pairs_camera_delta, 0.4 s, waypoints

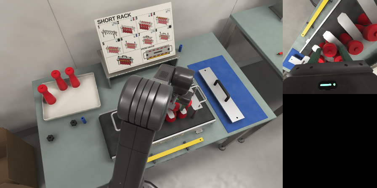R 156 53 961, -1 50 86, -93 -33 18, 64. Base. Camera 1082, 1 -50 -87

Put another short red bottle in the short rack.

position x=-6 y=-38 z=-60 rotation rx=+0.1 ry=+0.1 rz=+0.0 | base forward=+0 left=+0 turn_left=+0.0
